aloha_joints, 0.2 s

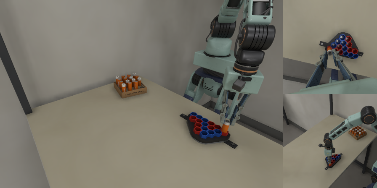R joints -38 37 -2 99 2 45 4, 443 302 94, 0 -1 -100, 52 -85 0, 20. Torso joints 407. Base. Camera 978 472 462, -54 -68 -50, -78 62 0
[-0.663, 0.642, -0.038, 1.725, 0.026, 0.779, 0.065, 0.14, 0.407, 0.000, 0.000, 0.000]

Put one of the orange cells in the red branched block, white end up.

[-0.662, 0.639, -0.038, 1.735, 0.027, 0.763, 0.064, 0.23, 0.407, 0.000, 0.000, 0.000]
